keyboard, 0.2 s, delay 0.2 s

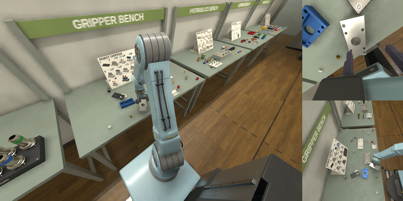R -77 566 530, 0 100 0, 100 0 9, 72. Base. Camera 662, 0 73 68, 100 0 0

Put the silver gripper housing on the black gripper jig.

> a1 f3 w1
